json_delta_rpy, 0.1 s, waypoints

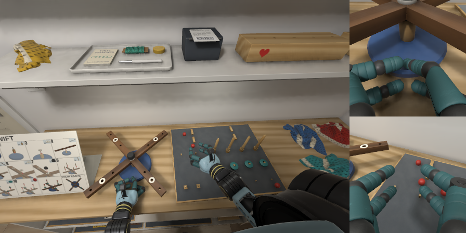R 409 -272 133, 94 4 -34, 5 -100 2, 36, tips 18 -26 131, 19 26 131, -19 26 131, -19 -26 131. L 444 42 33, 86 -32 -40, -35 -94 0, 0, tips 1 0 132, 19 -13 105, -19 -13 106, -19 13 105. Base. Head -24 46. Camera 123 -34 725, 64 -28 -72, -41 -91 0

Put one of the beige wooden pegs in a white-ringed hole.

{"right": {"position": {"x": -9.6, "y": -23.4, "z": -8.4}, "rotation": {"roll": 0.7, "pitch": -5.8, "yaw": -4.3}, "thumb": {"thumb_x": 0.2, "thumb_y": -0.1, "thumb_z": -0.1}, "index": {"index_x": 0.0, "index_y": 0.5, "index_z": -0.1}, "middle": {"middle_x": 0.0, "middle_y": 0.2, "middle_z": -0.2}, "ring": {"ring_x": 0.0, "ring_y": -1.0, "ring_z": 0.3}}, "left": {"position": {"x": -0.3, "y": -0.3, "z": -3.3}, "rotation": {"roll": 0.1, "pitch": 0.3, "yaw": 0.0}, "thumb": {"thumb_x": -3.4, "thumb_y": 2.3, "thumb_z": -0.7}, "index": {"index_x": 0.0, "index_y": -0.1, "index_z": -0.1}, "middle": {"middle_x": 0.0, "middle_y": 0.1, "middle_z": 0.1}, "ring": {"ring_x": 0.0, "ring_y": 0.4, "ring_z": 0.2}}, "base": {"forward": 0.9, "left": 0.0, "turn_left": 0.0}}
